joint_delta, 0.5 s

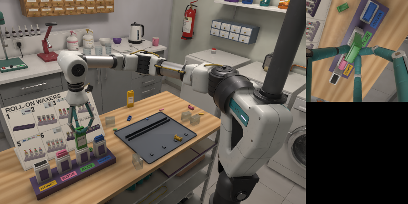R joints 83 50 -72 84 -99 101 93, 580 -267 221, 3 -2 -100, -49 87 -3, 13, tips 0 -22 198, 8 4 197, -5 5 198. Torso joints 438. Base. Camera 395 517 811, -13 -86 -49, -99 11 6

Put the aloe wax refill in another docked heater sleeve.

R488502497502494487500487t500526491i496485495m507481494 B500500500
